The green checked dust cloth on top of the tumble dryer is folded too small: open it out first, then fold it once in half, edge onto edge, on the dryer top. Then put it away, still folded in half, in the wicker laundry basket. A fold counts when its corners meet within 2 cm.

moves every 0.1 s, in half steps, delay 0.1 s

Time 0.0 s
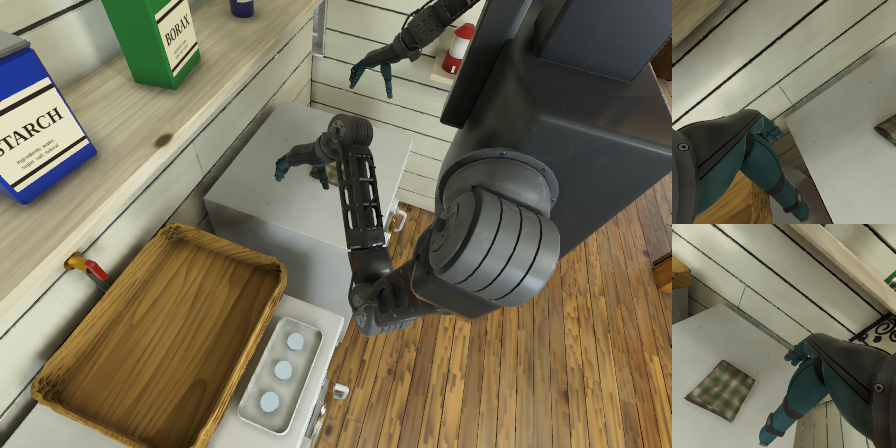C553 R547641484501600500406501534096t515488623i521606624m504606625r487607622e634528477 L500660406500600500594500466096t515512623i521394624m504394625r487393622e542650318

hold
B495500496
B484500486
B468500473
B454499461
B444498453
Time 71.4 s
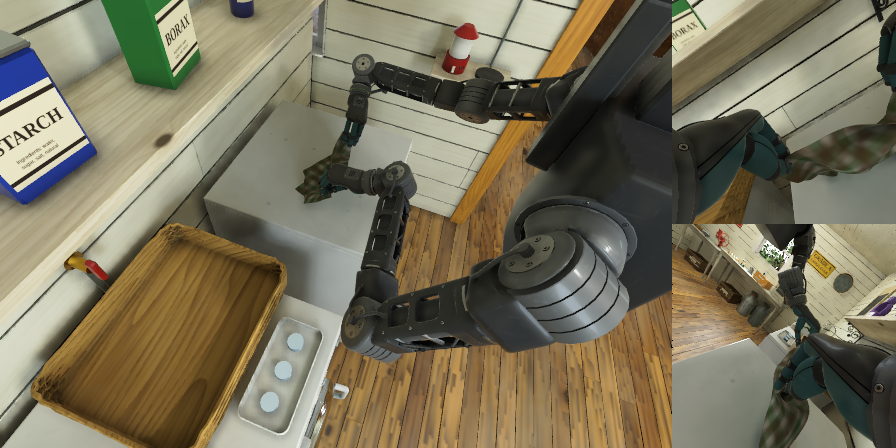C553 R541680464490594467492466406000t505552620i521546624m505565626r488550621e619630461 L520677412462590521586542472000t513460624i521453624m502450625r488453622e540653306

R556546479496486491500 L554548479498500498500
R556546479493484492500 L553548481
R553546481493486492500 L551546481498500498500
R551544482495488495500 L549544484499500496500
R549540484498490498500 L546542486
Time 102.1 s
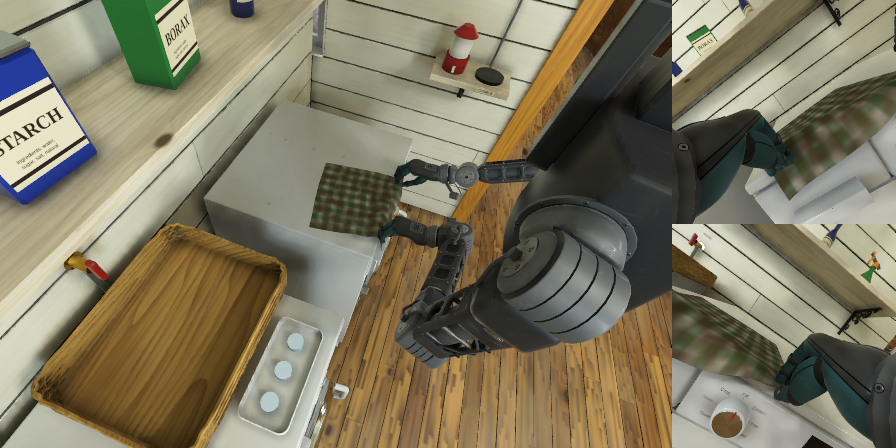C553 R585712459450585518420447529008t515536625i521558627m504560626r487549622e702638421 L564712402451585518580552471000t512449623i521451625m502450625r488453622e566662309

Rm500493499
Rt501511497i500492498m500496498r500501500
Rt502513496i500492497
Rt502514496i499492497m500496498
Rt501513496i499491497r501500499
Rt501513496
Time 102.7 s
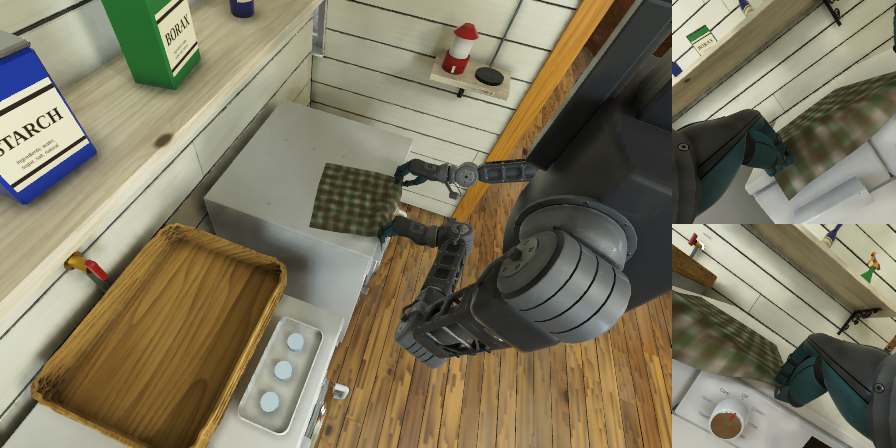C553 R585711459450585518421447529004t515539624i521557626m503559626r488550621e702638422 L564713402451585518580552471000t512449623i521451625m502450625r488453622e566662309

Rt501514495i499489496r500499499
Rt502514495m501494498
Rt502515494i499488495m501494497r500499500
Rt502516494i499487495m501493497
Rt502516494i499486495r501499500
Rt502517494
Rt502517493i499485494m500492497
Rt501518493i499484494r500499499
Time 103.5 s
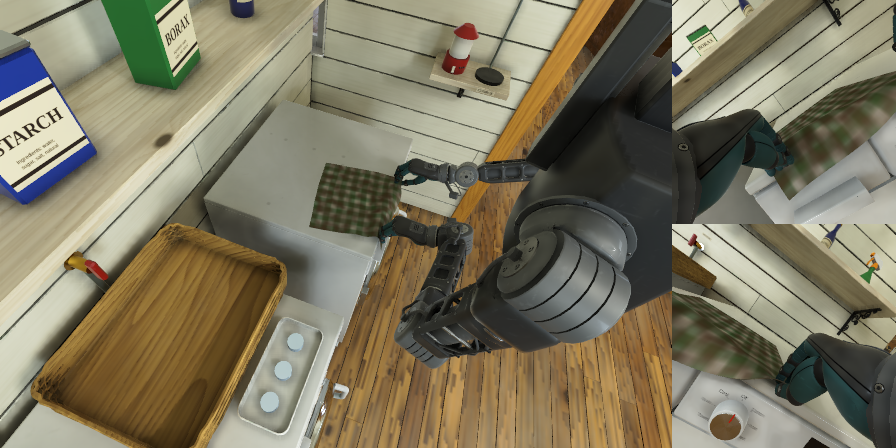C553 R585711459450584519421446529001t516543623i521557626m504560626r488547620e702638422 L564713402451585518580552471000t512449623i521451625m502450625r488453622e566662309

Rt501518492
Rt502519491i499483493m501491496
Rt502520491i498482493
Rt502520491m501490496
Rt501521490i498481492
Rt502522489
Rt502523489i500480492
Rt502524488i499480491m500490495
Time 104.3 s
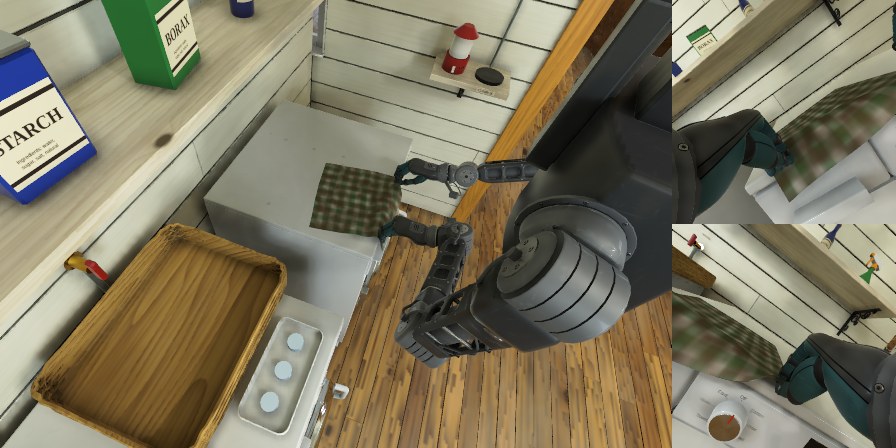C553 R585711459450584519421446529000t518544623i522557626m505559626r488547620e702638422 L564712402451585518580552471000t512449623i521452625m502450625r488453622e566662308

Rt501525487i496480491m500489495
Rt499523489i491484493m500490496
Rt498518492i491488495m500492497
Rt499513494i493489495m500493497r500501501
Rt501513494i496487495
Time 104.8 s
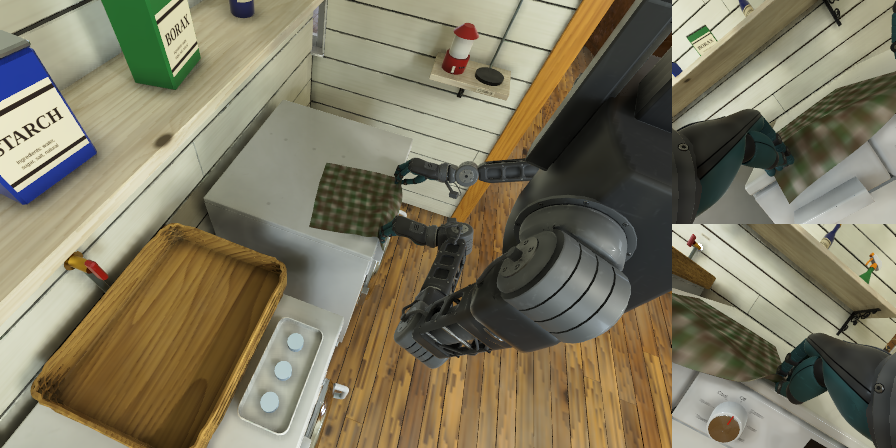C553 R585711459449584519421446529000t516545622i523556626m504559626r488547620e702638421 L564712402451585518580552471000t512449623i521452625m502450625r488453622e566662309

Rt501514494i497486495
Rt502516493i498485494m501492497r500499500
Rt502517493i499484494
Rt502518492m501491497r500499499
Rt502519491i499483493
